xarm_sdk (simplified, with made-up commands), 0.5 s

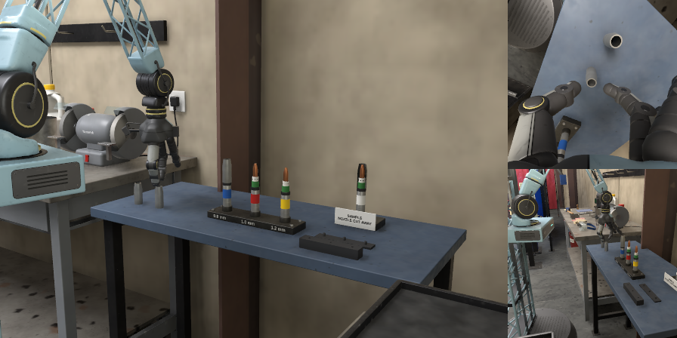R 547 166 98, 2 2 -100, 75 66 2, 38, tips 0 -32 175, 30 125 156, 0 29 178, -30 124 158. Camera -339 -1160 449, 68 70 -20, 72 -69 0
arm.set_servo_cartesian([547.2, 165.9, 98.0, 178.7, -0.1, 131.0])
arm.set_gripper_position(210)
arm.move_thumb(0.0, -31.5, 175.4)
arm.move_index(30.3, 125.1, 156.5)
arm.move_middle(0.0, 29.5, 178.0)
arm.move_ring(-30.3, 123.7, 157.9)

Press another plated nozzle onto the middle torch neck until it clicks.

arm.set_servo_cartesian([546.5, 165.0, 64.3, 178.6, 0.4, 131.0])
arm.set_gripper_position(199)
arm.move_thumb(0.0, -30.5, 175.4)
arm.move_index(30.3, 125.0, 156.6)
arm.move_middle(0.0, 27.5, 178.0)
arm.move_ring(-30.3, 125.4, 157.2)
